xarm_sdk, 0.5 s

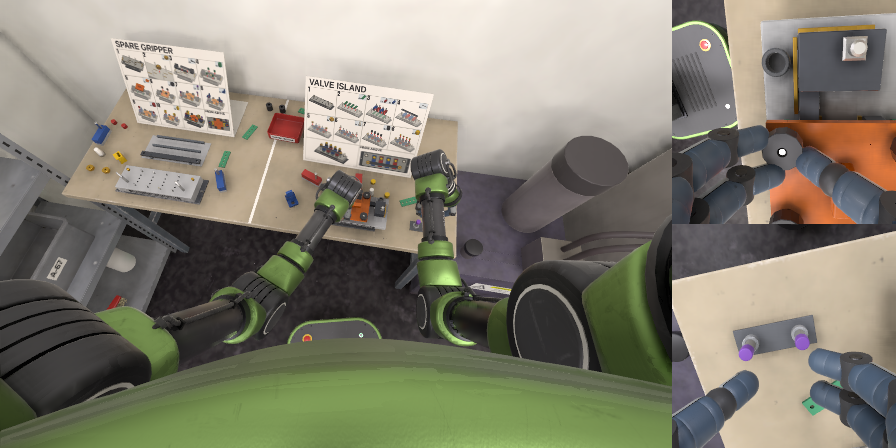R 464 -333 129, 0 0 -100, 35 94 1, 32, tips 0 -25 145, 12 24 147, -12 24 147. L 506 -71 90, -10 3 -99, 93 -36 -10, 11, tips 0 16 144, 12 -18 147, -12 -6 144. Base. Head -4 67. Camera 93 -9 965, 39 -3 -92, -7 -100 0
right.set_servo_cartesian([464.5, -333.4, 129.0, 179.7, 0.0, 159.8])
right.set_gripper_position(214)
right.move_thumb(0.0, -24.9, 145.4)
right.move_index(11.5, 24.1, 146.5)
right.move_middle(-11.5, 23.9, 147.0)
left.set_servo_cartesian([506.3, -70.6, 89.8, -174.1, 0.1, 68.8])
left.set_gripper_position(71)
left.move_thumb(0.0, 15.9, 143.8)
left.move_index(11.5, -17.6, 146.7)
left.move_middle(-11.5, -5.8, 143.9)
base.move(0.0, 0.0, 0.0)
head.move(-4.1, 66.7)

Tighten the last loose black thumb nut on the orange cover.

right.set_servo_cartesian([464.4, -332.4, 129.5, 179.8, 0.0, 159.8])
right.move_index(11.5, 24.3, 146.9)
right.move_middle(-11.5, 24.2, 147.0)
left.set_servo_cartesian([506.7, -64.9, 92.2, -174.3, 0.0, 118.0])
left.set_gripper_position(138)
left.move_thumb(0.0, 21.1, 144.4)
left.move_index(11.5, -22.1, 146.7)
left.move_middle(-11.5, -10.4, 144.3)
base.move(0.1, 0.2, 0.0)
